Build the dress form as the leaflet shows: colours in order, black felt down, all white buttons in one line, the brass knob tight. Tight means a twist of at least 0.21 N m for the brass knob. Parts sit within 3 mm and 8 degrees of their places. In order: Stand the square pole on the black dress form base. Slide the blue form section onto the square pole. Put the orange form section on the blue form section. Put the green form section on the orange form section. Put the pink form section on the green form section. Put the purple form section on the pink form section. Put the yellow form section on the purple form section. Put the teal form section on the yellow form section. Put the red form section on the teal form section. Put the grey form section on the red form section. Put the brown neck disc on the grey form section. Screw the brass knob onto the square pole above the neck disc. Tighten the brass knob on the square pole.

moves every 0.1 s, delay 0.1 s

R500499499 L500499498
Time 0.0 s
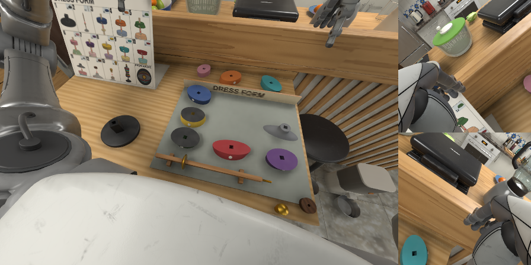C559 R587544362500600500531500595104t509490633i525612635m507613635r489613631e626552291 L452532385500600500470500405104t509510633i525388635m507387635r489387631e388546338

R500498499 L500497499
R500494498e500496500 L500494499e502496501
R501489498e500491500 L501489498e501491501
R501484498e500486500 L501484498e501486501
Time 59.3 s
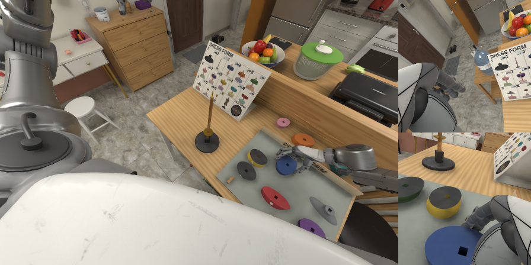C559 R604658301467591475438499578075t512507633i525598636m507598635r489544571e651552237 L452534385500600500470500405104t509510633i525388635m507387635r489387631e387547338

hold
hold
R499486499t500500499
R498472499
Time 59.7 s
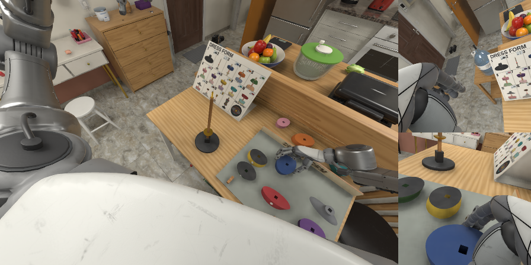C559 R603657300467591475438499578074t512509634i526599636m507599635r489544571e652550236 L452534385500600500470500405104t509510633i525388635m507387635r489387631e387547338

R497459500
R493451502500498500500t501509500
R484451505500495500500t502515500i500496500
R474455509499492500500t503520500
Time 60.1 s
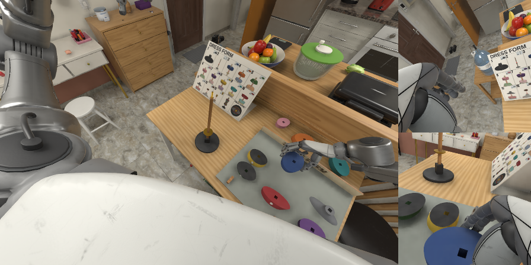C559 R601639301468591475436499577075t511504633i526595636m507595635r489544571e652537234 L452534385500600500470500405104t509510633i525388635m507387635r489387631e387547338

R468458513499491500500
R465459516500490501500
R464460514500489501500
R463460512500489500500
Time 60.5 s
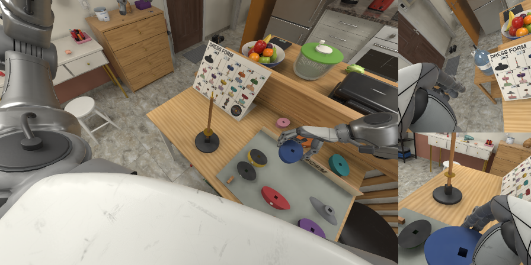C559 R588622307472591471426499567075t511505634i526596636m507596635r489544571e650529242 L452534385500600500470500405104t509510633i525388635m507387635r489387631e387547338

R461461512500489500500t501507500
R461462513500489501500t502511500
R461462514499489501500t502515500
R462462514499489501500t503521500
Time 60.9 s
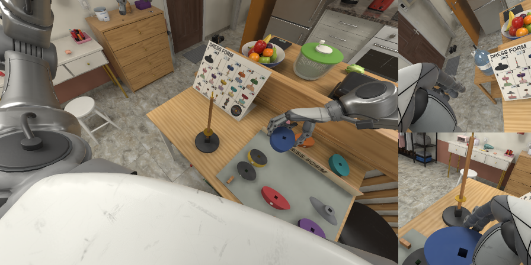C559 R572605313477591466416499554075t511504633i526595636m507595635r489544571e645521255 L452534385500600500470500405104t509510633i525388635m507387635r489387631e387547338

R462462514500489500500t504526500
R462462513501490500500t505529499
R462462512501490501500
R463462511500489501500
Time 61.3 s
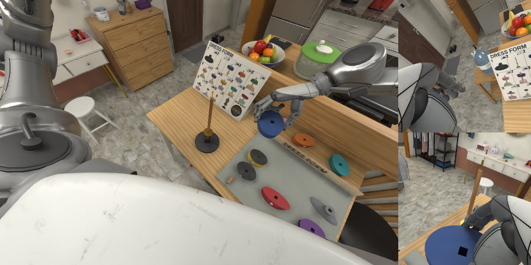C559 R556589319483591463408499540074t512508634i526598636m507598635r489544571e637514268 L452534385500600500470500405104t509510633i525388635m507387635r489387631e387547337

R463462511500489500500
R463462512500490500500e469483530
R460465513500491501500e466485531
R458470514500492501500t500501500
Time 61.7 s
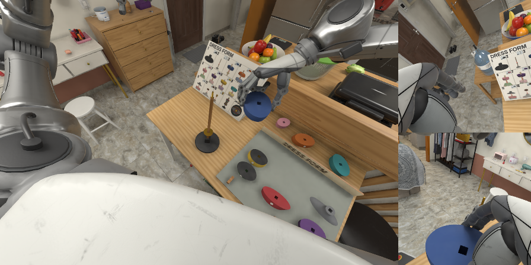C559 R540571324489591461403499525074t512509634i526599636m507599635r489544571e624505281 L452533385500600500470500405104t509510633i525388635m507387635r489387631e388546338

R455481516500494500500t500502499
R453494517t501503498
R458501515t502511498m500491499
R467502511501500501500t502513498m500493499
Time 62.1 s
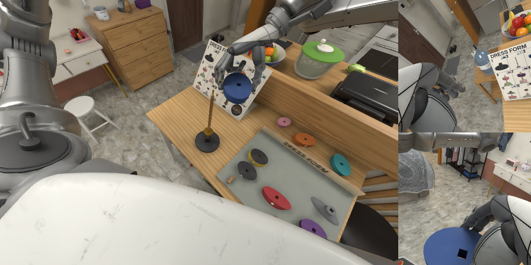C559 R520565332492591459402500517075t511503633i526594636m507594635r489544571e609503295 L452532385500600500470500405104t509510633i525388635m507387635r489387631e388546338

R478502506t502511499m500491499
R486501503
R492500502
R496499501
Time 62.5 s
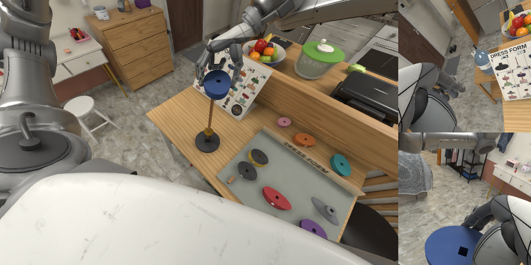C559 R511566335492591460401499517075t511506633i526597636m507596635r489544571e603503299 L452532385500600500470500405104t509510633i525388635m507387635r489387631e388546338

R498499500
hold
hold
hold
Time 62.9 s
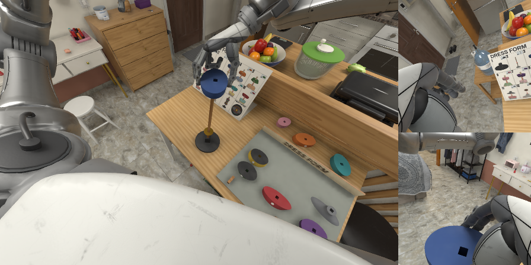C559 R510566336492591460402499517075t511506633i526597636m507596635r489544571e603504299 L452532385500600500470500405104t509510633i525388635m507387635r489387631e388546338

hold
hold
R502500498
hold
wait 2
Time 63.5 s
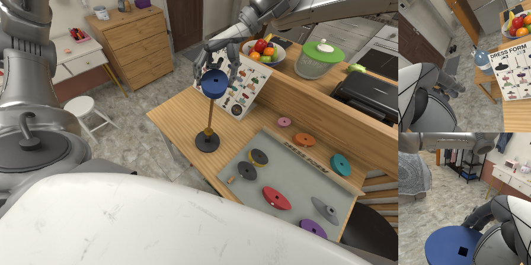C559 R510566336492591460402499517075t511506633i526597636m507596635r489544571e603504299 L452532385500600500470500405104t509510633i525388635m507387635r489387631e388546338

R499499495
R497499493
R498500495
R500501497
R501503498
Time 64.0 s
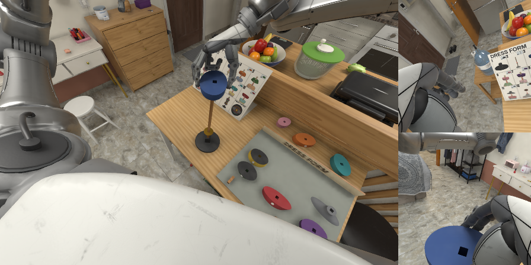C559 R509566334492591460402499517075t511506633i526597636m507596635r489544571e603504299 L452532385500600500470500405104t509510633i525388635m507387635r489387631e388546338

R501505498
R501507498
R501509499
R500509499
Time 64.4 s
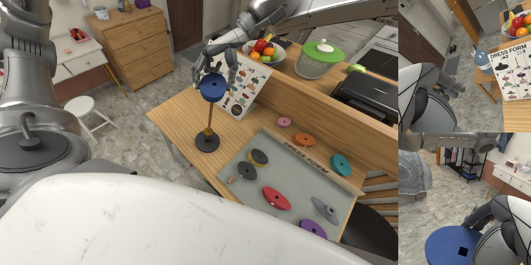C559 R509569334492591460402499517075t511506633i526597636m507596635r489544571e603505300 L452532385500600500470500405104t509510633i525388635m507387635r489387631e388546338

R500509498
R501507498
R501506498
R501505498
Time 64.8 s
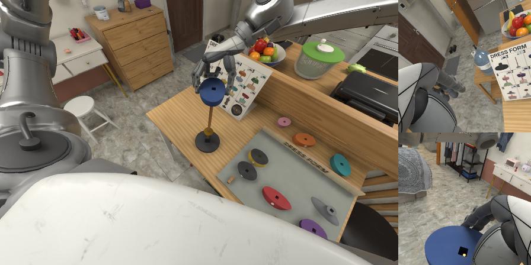C559 R509573334492591460402499517075t511506633i526597636m507596635r489544571e603507301 L452532385500600500470500405104t509510633i525388635m507387635r489387631e388546338

R501506498
R500506498
R500506499
R501508499
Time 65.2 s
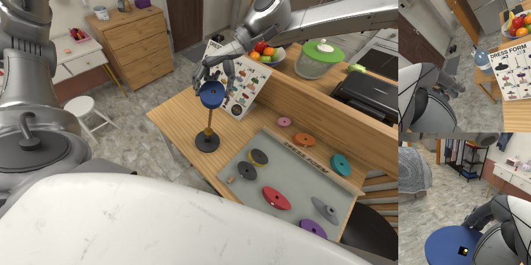C559 R509576334492591460402499517074t511506633i526597636m507596635r489544571e603509302 L452532385500600500470500405104t509510633i525388635m507387635r489387631e388546338

R501510498
R500509498
R500508498
Rm500496499
